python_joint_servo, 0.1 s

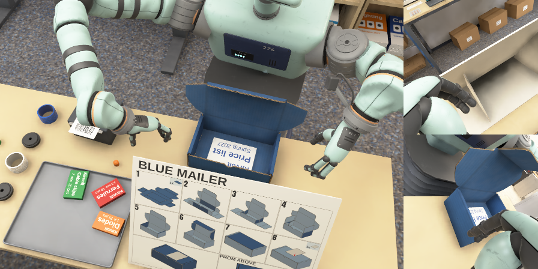R joints 133 73 -115 98 -51 85 60, 495 -183 898, 1 0 -100, -56 83 0, 68, tips 13 -1 105, 17 79 107, 3 80 105. L joints 92 85 -31 118 136 -110 110, 487 200 1034, -18 -39 -90, -97 -8 23, 47, tips 13 -9 104, 17 -69 106, 3 -69 105. Torso joints 105. Base. Camera 938 103 1717, -52 -17 -84, -33 94 2
right.servo_j([2.316, 1.276, -2.008, 1.710, -0.891, 1.485, 1.052])
right.gripper.move(0.068)
right.move_thumb(0.013, -0.001, 0.105)
right.move_index(0.017, 0.079, 0.107)
right.move_middle(0.003, 0.080, 0.105)
left.servo_j([1.611, 1.478, -0.545, 2.054, 2.375, -1.923, 1.927])
left.gripper.move(0.047)
left.move_thumb(0.013, -0.009, 0.104)
left.move_index(0.017, -0.069, 0.106)
left.move_middle(0.003, -0.069, 0.105)
torso.move(0.105)
base.move(0.000, 0.000, 0.000)

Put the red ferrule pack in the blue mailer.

right.servo_j([2.294, 1.306, -2.024, 1.673, -0.869, 1.434, 1.134])
right.gripper.move(0.063)
right.move_thumb(0.013, 0.006, 0.106)
right.move_index(0.017, 0.082, 0.106)
right.move_middle(0.003, 0.078, 0.105)
left.servo_j([1.598, 1.475, -0.545, 2.056, 2.365, -1.916, 1.923])
left.move_thumb(0.012, -0.009, 0.104)
torso.move(0.108)
